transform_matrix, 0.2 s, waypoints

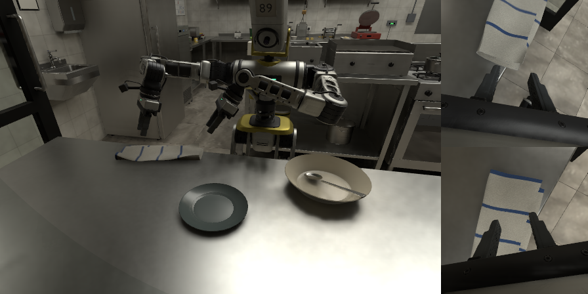R 432 -416 88, 22 -27 -94, -77 -64 0, 46. L 370 -178 93, 19 -55 -81, -94 -33 1, 46. Camera 1146 38 453, -85 -20 -48, -22 98 -1
right matrix: 0.597 -0.772 0.219 0.432 -0.725 -0.636 -0.266 -0.416 0.345 0.000 -0.939 0.088; gripper: 0.046
left matrix: 0.274 -0.943 0.188 0.370 -0.765 -0.332 -0.552 -0.178 0.583 0.007 -0.812 0.093; gripper: 0.046

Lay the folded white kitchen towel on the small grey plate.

right matrix: 0.689 -0.674 0.266 0.434 -0.629 -0.739 -0.243 -0.392 0.360 0.000 -0.933 0.088
left matrix: 0.305 -0.932 0.195 0.366 -0.770 -0.362 -0.525 -0.137 0.560 0.010 -0.828 0.099
